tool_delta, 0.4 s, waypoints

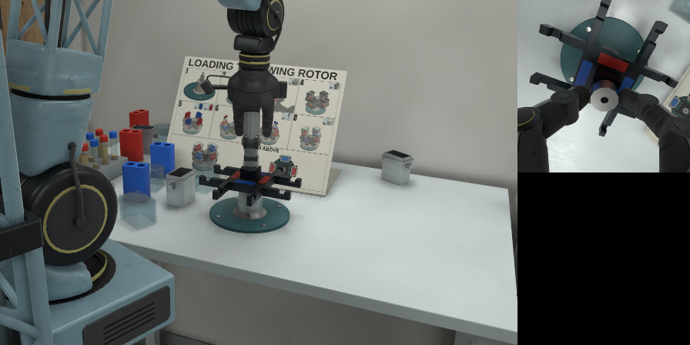R -2 378 1092, 0 100 0, 2 0 100, 31, tips 0 -28 176, 30 124 157, 0 26 178, -30 124 157. Base. Camera 514, 1 36 93, 100 -3 0

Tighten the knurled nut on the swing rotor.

R500500500500500500482t500507498i500495504m500490498r500495505
